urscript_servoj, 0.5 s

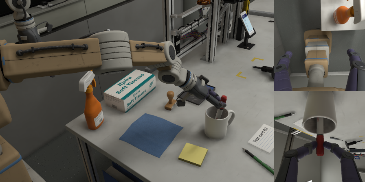R joints 88 38 -122 52 -36 -24 58, 620 -562 136, 57 -48 -67, 64 77 0, 10, tips 0 -12 145, 0 15 145. L joints 120 -16 -94 90 -77 28 -72, 282 -36 273, 0 0 -100, 0 -100 0, 126, tips 0 75 146, 0 -74 147. Torso joints 551. Camera -85 -869 693, 59 59 -55, 66 -75 -9
servoj([1.5378, 0.6697, -2.1265, 0.9146, -0.6367, -0.4188, 1.0065]) # right
rq_move(234) # right
set_thumb([0.000, -0.012, 0.145]) # right
set_index([0.000, 0.015, 0.145]) # right
servoj([2.0978, -0.2712, -1.6425, 1.5734, -1.3471, 0.4924, -1.2588]) # left
rq_move(0) # left
set_thumb([0.000, 0.075, 0.146]) # left
set_index([0.000, -0.074, 0.147]) # left
set_torso([0.551])

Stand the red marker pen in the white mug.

servoj([1.5270, 0.6695, -2.1255, 0.9126, -0.6268, -0.4209, 1.0052]) # right
rq_move(255) # right
set_thumb([0.000, 0.016, 0.128]) # right
set_index([0.000, -0.025, 0.120]) # right
servoj([2.0978, -0.2716, -1.6430, 1.5724, -1.3470, 0.4928, -1.2594]) # left
